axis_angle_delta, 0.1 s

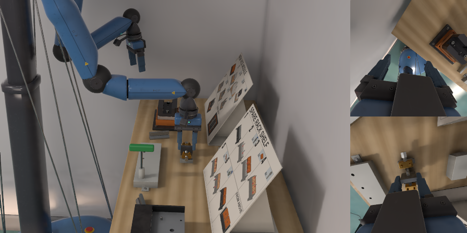R 527 -158 909, 0 0 -100, 100 1 0, 42. L 295 334 1051, 11 6 -99, 47 -88 0, 94. Base. Camera 499 -1695 1700, -1 92 -40, 100 3 4

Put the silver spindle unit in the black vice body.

right position: -0.4 1.6 2.4; rotation: -0.06 -0.99 0.09 0.1; gripper: 3.2
left position: 0.0 0.0 0.0
base: 0.0 0.0 0.0
